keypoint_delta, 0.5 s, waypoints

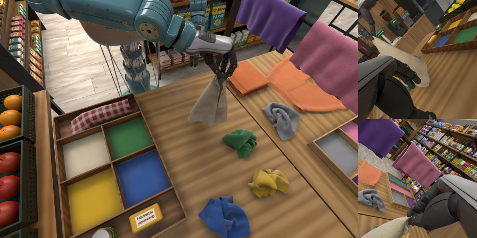R 134 305 350, 42 91 -5, 90 -43 -10, 0, tips 10 41 124, 21 47 125, 4 52 126. L 78 467 607, 0 96 -29, 0 29 96, 60, tips 15 -9 124, 21 -84 125, 4 -84 125. Base. Camera 1379, 3 85 53, 100 -4 0

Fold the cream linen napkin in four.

R468533525496501502504498503t507523491i498487494m501491496 L500500500500499495500501504t500500500i500500500m500500500 B500500500
